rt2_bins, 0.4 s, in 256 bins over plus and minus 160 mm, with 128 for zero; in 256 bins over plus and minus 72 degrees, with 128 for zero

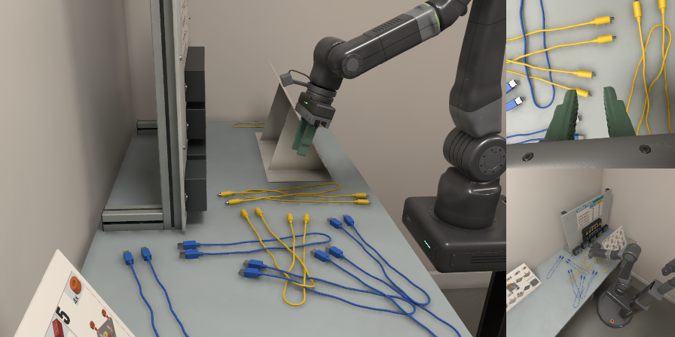R 499 5 186, 29 5 -95, 15 -99 0, 26. Base. Camera 713 1087 613, -9 -91 -40, -100 9 2

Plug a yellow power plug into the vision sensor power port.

0 192 72 91 129 121 131 194 128 128 128
